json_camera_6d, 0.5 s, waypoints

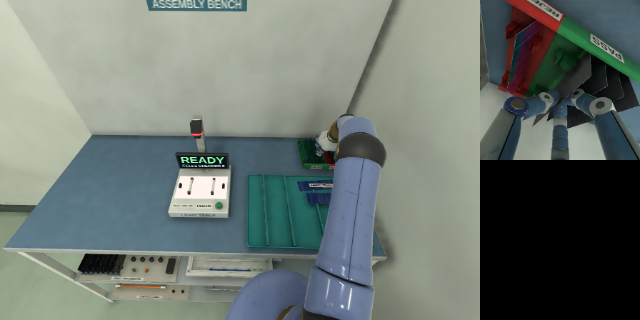R 363 -48 984, -2 29 96, -100 -5 0, 0, tips 0 -9 147, 7 4 146, -5 3 147. Base. Head 0 46. Camera 737, 0 -70 -72
{"arm": {"position": [0.363, -0.048, 0.984], "rotation": [-0.042, 0.955, -0.294, -0.999, -0.046, -0.005], "gripper": 0.000, "thumb": [0.000, -0.009, 0.147], "index": [0.007, 0.004, 0.146], "middle": [-0.005, 0.003, 0.147]}, "base": [0.000, 0.000, 0.000], "head": [0.000, 0.798]}

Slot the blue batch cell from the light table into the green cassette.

{"arm": {"position": [0.363, -0.043, 0.995], "rotation": [-0.043, 0.935, -0.352, -0.999, -0.046, -0.003], "gripper": 0.000, "thumb": [0.000, -0.003, 0.144], "index": [0.000, 0.000, 0.143], "middle": [0.002, -0.002, 0.143]}, "base": [0.000, 0.000, 0.000], "head": [-0.001, 0.798]}
